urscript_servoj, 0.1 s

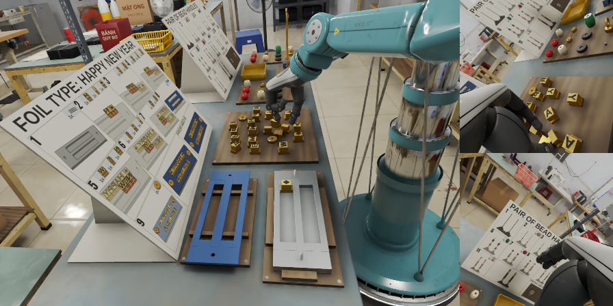R joints 41 8 -35 118 8 -114 38, 464 -89 320, 0 0 -100, 100 0 0, 96, tips 15 -12 123, 21 106 124, 4 106 125. L joints -6 46 -36 117 8 -48 37, 323 220 46, 0 0 -100, -95 30 0, 12, tips 15 -28 124, 15 -66 125, 6 -43 74. Torso joints 427. Base. Camera 170 822 379, 38 -73 -56, -92 -38 -13
servoj([0.7222, 0.1385, -0.6093, 2.0545, 0.1406, -1.9923, 0.6684]) # right
rq_move(0) # right
set_thumb([0.015, -0.012, 0.123]) # right
set_index([0.021, 0.106, 0.124]) # right
set_middle([0.004, 0.106, 0.125]) # right
servoj([-0.1022, 0.8001, -0.6369, 2.0362, 0.1337, -0.8415, 0.6466]) # left
rq_move(223) # left
set_thumb([0.015, -0.028, 0.124]) # left
set_index([0.015, -0.066, 0.125]) # left
set_middle([0.006, -0.043, 0.074]) # left
set_torso([0.427])
set_base([0.000, 0.000, 0.0000])

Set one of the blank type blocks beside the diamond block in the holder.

servoj([-0.0578, 0.8387, -0.6918, 2.0049, 0.2063, -0.7626, 0.5589]) # left
rq_move(222) # left
set_base([0.000, 0.000, 0.0002])
